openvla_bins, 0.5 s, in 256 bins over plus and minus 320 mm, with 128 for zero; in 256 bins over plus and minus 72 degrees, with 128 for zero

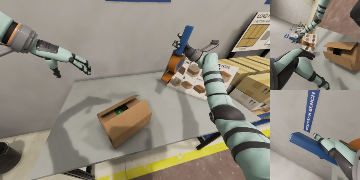R 201 -239 449, -86 -13 -50, -35 -57 74, 0, tips 55 80 66, 18 40 69, 4 37 62. L -214 -57 314, -9 49 87, -97 17 -19, 81, tips 13 9 104, 18 -87 105, 3 -87 106. Base. Head 0 33. Camera 564, 0 -75 -66

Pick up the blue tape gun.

128 128 128 128 128 128 0 128 128 128 128 128 128 128 128 128 128 128 128 128 128 128 255 128 128 128 128 128 128 128 128 128 125 178 119 128 128
